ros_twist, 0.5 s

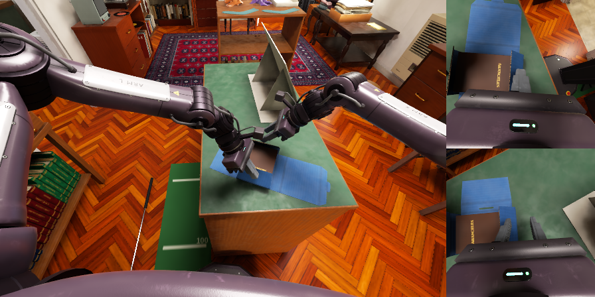R 600 -121 66, 19 54 -82, 95 -30 3, 40. L 426 -74 66, -20 -54 -82, -95 30 3, 0. Base. Camera 131 -9 548, 63 6 -78, 9 -100 -1

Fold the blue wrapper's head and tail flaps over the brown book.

right_twist: {linear: {x: -0.077, y: 0.006, z: -0.042}, angular: {x: 0.02, y: 0.03, z: 0.03}}
right_gripper: {position: 0.040}
left_twist: {linear: {x: 0.045, y: -0.013, z: -0.050}, angular: {x: 0.00, y: 0.00, z: 0.00}}
left_gripper: {position: 0.001}
cmd_vel: {linear: {x: 0.000, y: 0.000}, angular: {z: 0.000}}
